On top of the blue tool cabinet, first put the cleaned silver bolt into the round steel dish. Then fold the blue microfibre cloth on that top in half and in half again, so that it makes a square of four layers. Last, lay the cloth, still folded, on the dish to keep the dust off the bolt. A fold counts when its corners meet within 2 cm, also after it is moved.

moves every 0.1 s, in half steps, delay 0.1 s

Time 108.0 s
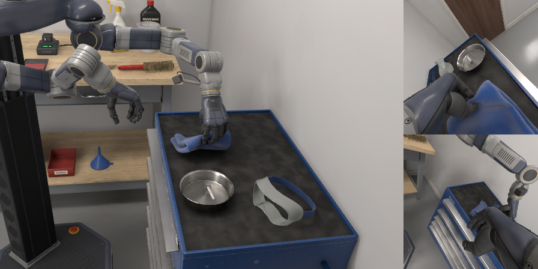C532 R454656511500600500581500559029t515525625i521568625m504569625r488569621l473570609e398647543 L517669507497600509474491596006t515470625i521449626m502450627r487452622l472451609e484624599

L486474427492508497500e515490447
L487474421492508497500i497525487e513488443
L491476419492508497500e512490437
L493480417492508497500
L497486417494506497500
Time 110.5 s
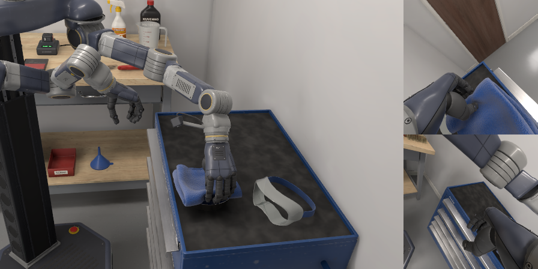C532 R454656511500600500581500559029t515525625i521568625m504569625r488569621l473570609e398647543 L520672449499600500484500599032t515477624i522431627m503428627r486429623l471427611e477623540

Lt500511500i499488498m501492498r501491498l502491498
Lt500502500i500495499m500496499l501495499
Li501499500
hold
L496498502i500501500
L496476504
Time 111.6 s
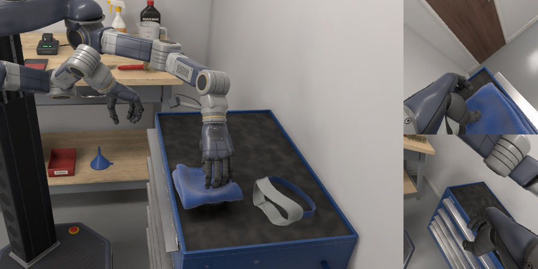C532 R454656511500600500581500559029t515525625i521568625m504569625r488569621l473570609e398647543 L516658453500600500484500599050t515486625i521421625m504421625r487420621l472418609e482617549

L431454578e520482596
L429458578e510482591
L429454576e505478583
L429458576e499480580
L438458569e494476570
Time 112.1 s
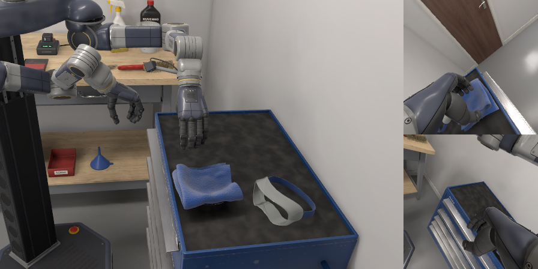C532 R454656511500600500581500559029t515525625i521568625m504569625r488569621l473570609e398647543 L499645475500600500484500599050t515486625i521421625m504421625r487420621l472418609e487611576

L445464559500500500500
L463476537
L485490513
hold
hold
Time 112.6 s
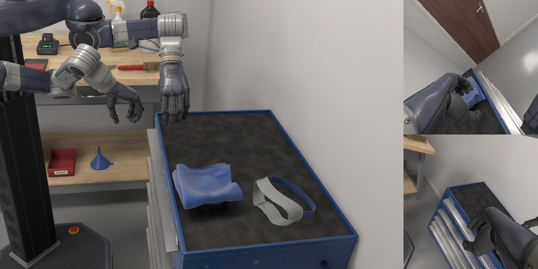C532 R454656511500600500581500559029t515525625i521568625m504569625r488569621l473570609e398647543 L488638488501600500483501599050t515486625i521421625m504421625r487420621l472418609e486606589

hold
hold
L522512502500494500500
L550530502500486500500
L566540502500480500500
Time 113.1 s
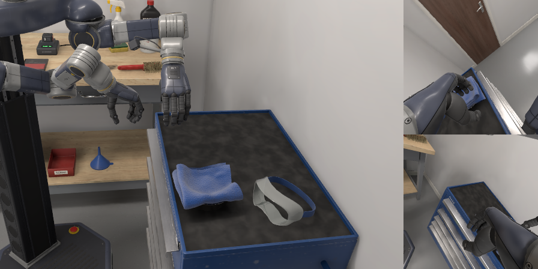C532 R454656511500600500581500559029t515525625i521568625m504569625r488569621l473570609e398647543 L490639488500600500482500598050t515486625i521421625m504421625r487420621l472418609e486607589

L570542502500478500500e502516500
L570542502500480500500e502516496
L568540502498480498500e503518494
L566542502500478498500e503520490
L568542504500478500500e503518484
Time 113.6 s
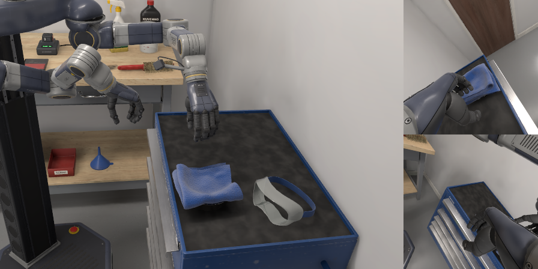C532 R454656511500600500581500559029t515525625i521568625m504569625r488569621l473570609e398647543 L509650488500600500464500593050t515486625i521421625m504421625r487420621l472418609e487612589

L564538502500480500500e501516488
L556534503500484498500
L532518501500490498500
hold
hold
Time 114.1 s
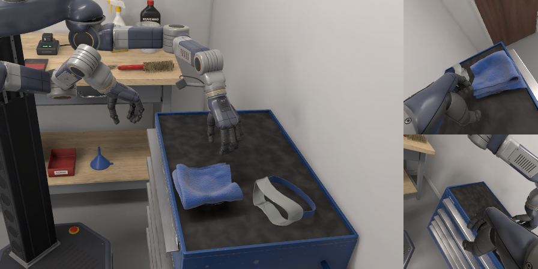C532 R454656511500600500581500559029t515525625i521568625m504569625r488569621l473570609e398647543 L525660489499600500449500586050t515486625i521421625m504421625r487420621l472418609e487617585

L496496500
L498498500498502498500t500496500i500504500m500504500r500504500l500505500
L503502494488508495500t500488500i500512500m500512500r500512500l500513500
L505504492477514492500t500488500i500512500m500512500r500512500l500512500
L505506492473516492500t500497499i500501500m500501500r500506500l500504500
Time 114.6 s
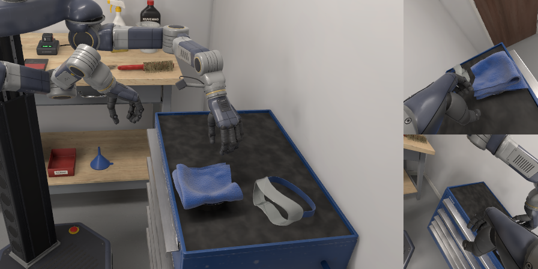C532 R454656511500600500581500559029t515525625i521568625m504569625r488569621l473570609e398647543 L526660488501600496451504587041t515482625i521426625m504426625r487425622l472425609e487618586

L505506492473518490500t501485496i500507498m500504499r500504500l500503500
L505506490473518490500t500498500i500501500m500501500l500502500
L505506488473518490500t501486497i500509499m500506499
L505508490471516491500t499503502i500500501m500502501
L505508490471516491500t500493498i500503499m500503499e480564500
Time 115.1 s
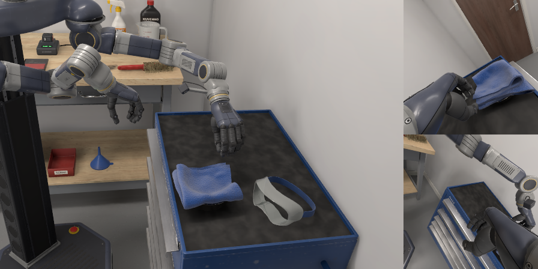C532 R454656511500600500581500559029t515525625i521568625m504569625r488569621l473570609e398647543 L528662485507595470468531589019t516468623i521435625m504433625r487434622l472432609e484634593

L507508491473518490500t499506502i500498501m500500501e479560492
L507508491473518490500
L507508491473518490500
L507508491475516490500
L503504494485510493500
